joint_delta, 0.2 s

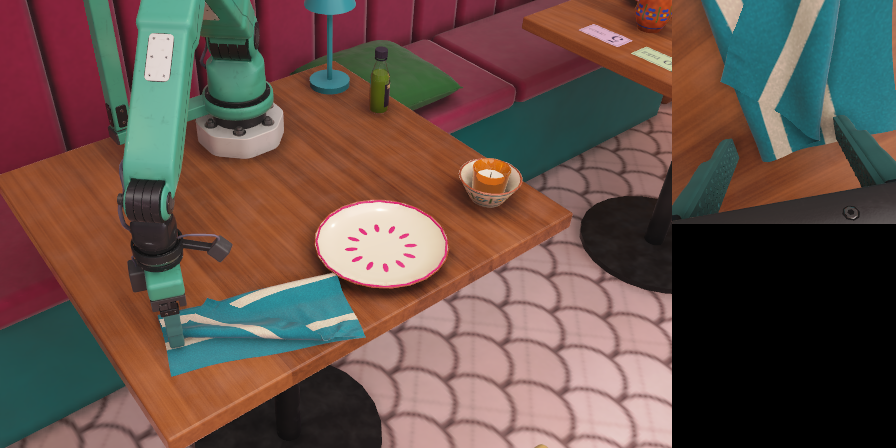R joints 42 44 88 49 -112, 388 -351 770, -1 1 -100, 94 -34 -2, 82. Camera 1139 -616 1578, -62 46 -64, 60 80 1

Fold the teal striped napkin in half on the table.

R487440558500513500
